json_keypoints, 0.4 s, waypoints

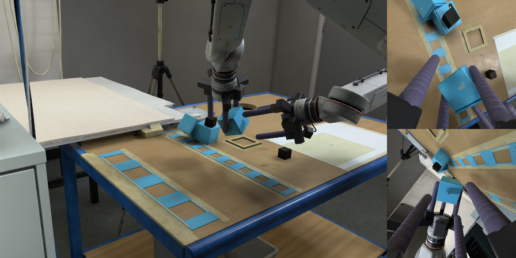R 614 31 147, 91 24 -35, -35 -6 -94, 80. L 716 57 126, 28 -32 -91, -14 -95 29, 71. Camera -26 756 435, 74 -59 -32, -61 -79 3
{"right": {"points": [505.2, 2.1, 189.1, 631.2, 33.6, 194.0, 596.7, 27.5, 100.4]}, "left": {"points": [683.1, 94.9, 234.4, 710.0, 14.2, 138.4, 722.9, 100.0, 112.6]}}

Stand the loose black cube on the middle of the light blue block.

{"right": {"points": [491.5, -39.8, 185.3, 613.5, 2.6, 170.8, 574.0, -30.8, 85.3]}, "left": {"points": [712.7, 10.7, 239.7, 743.3, -45.6, 131.5, 764.9, 26.0, 126.4]}}
